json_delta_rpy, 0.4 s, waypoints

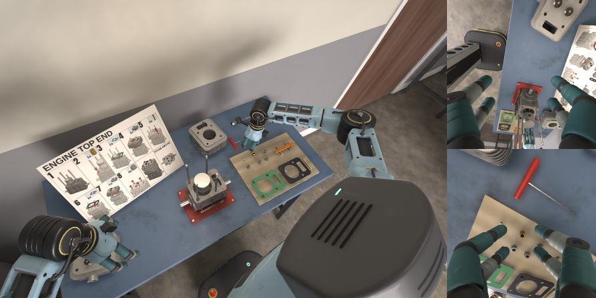R 500 -314 78, 0 0 -100, 41 -91 0, 38, tips 19 -28 131, 19 26 131, -19 26 130, -19 -26 131. L 363 273 282, 3 -20 -98, 99 14 0, 82, tips 19 49 131, 19 -49 131, -19 -49 131, -19 49 131. Base. Camera 135 154 923, 41 -35 -84, -58 -81 6

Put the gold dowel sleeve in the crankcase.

{"right": {"position": {"x": -11.0, "y": 5.6, "z": -3.7}, "rotation": {"roll": -0.1, "pitch": 0.1, "yaw": 37.8}, "grip": 0.36, "thumb": {"thumb_x": 0.0, "thumb_y": -1.3, "thumb_z": 0.4}, "index": {"index_x": 0.0, "index_y": 1.3, "index_z": 0.5}, "middle": {"middle_x": 0.0, "middle_y": 1.3, "middle_z": 0.5}, "ring": {"ring_x": 0.0, "ring_y": -1.3, "ring_z": 0.5}}, "left": {"position": {"x": -0.1, "y": -0.1, "z": 0.0}, "thumb": {"thumb_x": 0.0, "thumb_y": 0.2, "thumb_z": 0.0}, "index": {"index_x": 0.0, "index_y": -0.4, "index_z": 0.0}, "middle": {"middle_x": 0.0, "middle_y": -0.4, "middle_z": 0.0}, "ring": {"ring_x": 0.0, "ring_y": 0.4, "ring_z": 0.0}}, "base": {"forward": -0.1, "left": 0.0, "turn_left": 0.0}}
